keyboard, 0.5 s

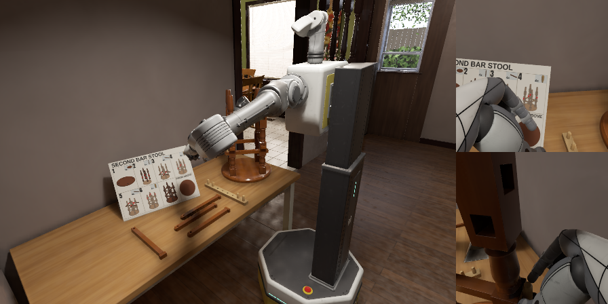R -14 560 1698, 1 81 -59, -100 -2 -4, 14, tips 15 30 134, 16 72 136, 7 47 78, -11 43 71. L -154 527 1188, 32 82 47, 83 0 -56, 13, tips 15 -30 134, 17 -72 135, 7 -47 80, -11 -43 71. Base. Camera 1411, -2 39 92, 100 4 0

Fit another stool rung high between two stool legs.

R> d2 r13 w19 x1 L> d1 f1
